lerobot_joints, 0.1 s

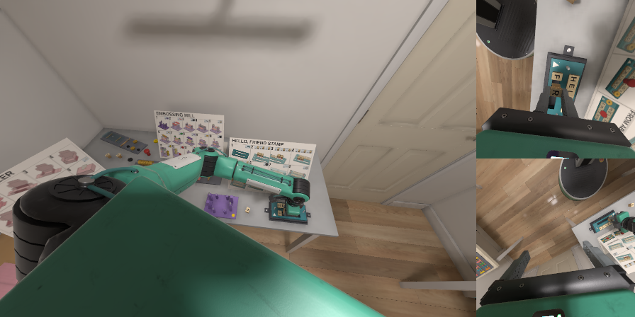R joints 49 77 -25 126 -82 115 -134, 407 -412 494, 0 0 -100, 0 100 0, 110. L joints 50 13 -88 89 51 -83 9, 469 -34 78, 0 0 -100, 93 36 0, 23. Torso joints 837. Base. Head 29 52. Camera 121 33 821, 54 30 -78, 48 -88 0
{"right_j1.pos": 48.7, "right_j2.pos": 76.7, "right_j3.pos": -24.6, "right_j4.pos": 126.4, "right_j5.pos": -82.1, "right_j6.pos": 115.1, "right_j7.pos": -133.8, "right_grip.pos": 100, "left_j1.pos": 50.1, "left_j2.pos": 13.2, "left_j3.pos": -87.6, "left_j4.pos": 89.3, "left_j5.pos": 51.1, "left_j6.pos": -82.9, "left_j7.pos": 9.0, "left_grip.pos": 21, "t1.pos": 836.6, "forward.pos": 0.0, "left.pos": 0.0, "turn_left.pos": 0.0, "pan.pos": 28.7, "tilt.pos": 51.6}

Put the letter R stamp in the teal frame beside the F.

{"right_j1.pos": 48.8, "right_j2.pos": 76.6, "right_j3.pos": -24.6, "right_j4.pos": 126.4, "right_j5.pos": -82.1, "right_j6.pos": 115.1, "right_j7.pos": -133.7, "right_grip.pos": 100, "left_j1.pos": 49.8, "left_j2.pos": 13.1, "left_j3.pos": -87.7, "left_j4.pos": 88.8, "left_j5.pos": 50.8, "left_j6.pos": -82.5, "left_j7.pos": 8.8, "left_grip.pos": 0, "t1.pos": 836.6, "forward.pos": -0.1, "left.pos": -0.1, "turn_left.pos": 0.0, "pan.pos": 28.7, "tilt.pos": 51.6}
